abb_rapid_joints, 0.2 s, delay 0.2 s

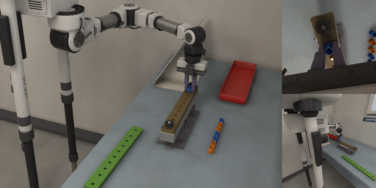R joints -78 91 90 109 90 90 60, 679 191 118, 0 1 -100, 100 -2 0, 17. Torso joints 676. Base. Camera 919 -1130 797, -28 83 -47, 94 34 3
MoveAbsJ [-77.7,90.8,89.7,108.6,89.7,90.0,60.4], vmax, fine, tool0;
g_MoveTo 17.0;
Set_torso [676.0];
Set_base [0.0,0.0,0.0];

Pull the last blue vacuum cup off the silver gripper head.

MoveAbsJ [-76.7,92.0,87.3,107.2,87.8,91.9,60.6], vmax, fine, tool0;
g_MoveTo 0.0;
Set_torso [673.7];
Set_base [-0.1,0.1,0.0];
